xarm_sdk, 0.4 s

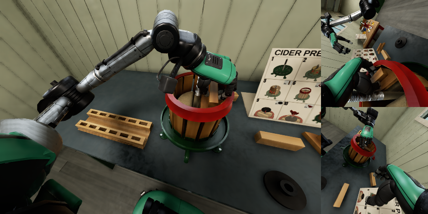R 564 -266 337, 0 0 -100, 13 99 0, 65, tips 15 6 124, 21 87 126, 4 87 126, -13 87 122, -27 89 109. L 464 1 238, 35 -9 -93, -7 99 -12, 19, tips 15 -29 124, 24 -62 125, 7 -62 125, -10 -42 56, -22 -41 51. Base. Camera 177 35 468, 60 32 -74, 38 -92 -9
right.set_servo_cartesian([563.7, -265.7, 336.8, -180.0, 0.0, 172.6])
right.set_gripper_position(580)
right.move_thumb(15.2, 6.4, 124.5)
right.move_index(20.7, 86.9, 125.7)
right.move_middle(4.1, 86.9, 125.8)
right.move_ring(-12.9, 86.8, 121.6)
right.move_little(-27.4, 88.8, 109.3)
left.set_servo_cartesian([463.9, 0.9, 237.6, -172.4, 19.9, -173.6])
left.set_gripper_position(166)
left.move_thumb(15.3, -28.6, 124.0)
left.move_index(24.1, -62.2, 125.0)
left.move_middle(6.8, -62.4, 125.0)
left.move_ring(-10.0, -42.3, 56.0)
left.move_little(-21.7, -41.1, 51.4)
base.move(0.0, 0.0, 0.0)

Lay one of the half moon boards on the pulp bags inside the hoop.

right.set_servo_cartesian([563.6, -265.7, 336.9, -180.0, 0.0, 172.6])
right.set_gripper_position(573)
right.move_thumb(14.9, 6.3, 124.5)
right.move_middle(4.1, 87.1, 125.9)
right.move_ring(-12.8, 87.6, 121.6)
right.move_little(-27.4, 88.5, 109.4)
left.set_servo_cartesian([463.7, 1.4, 229.2, -172.4, 19.9, -173.6])
left.set_gripper_position(33)
left.move_thumb(17.2, -48.1, 117.3)
left.move_index(22.6, -53.1, 121.5)
left.move_middle(6.0, -52.8, 121.6)
left.move_ring(-10.0, -42.5, 55.6)
left.move_little(-21.3, -41.1, 51.5)
base.move(0.1, 0.0, 0.0)
